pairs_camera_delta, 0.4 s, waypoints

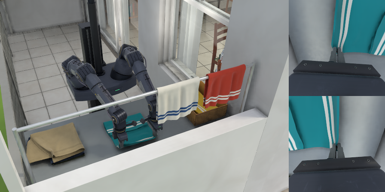R -137 290 1753, 0 80 60, 44 54 -72, 4. L 64 235 1830, 0 80 60, -43 -54 72, 3. Base. Camera 2143, 0 -80 -60

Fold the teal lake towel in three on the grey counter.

R: position x=-1 y=-3 z=-1 rotation rx=+0.1 ry=-0.1 rz=+0.0 grip=-2 | L: position x=-1 y=-6 z=-2 rotation rx=+0.1 ry=+0.0 rz=-0.1 grip=-1 | base forward=+0 left=+0 turn_left=+0.0
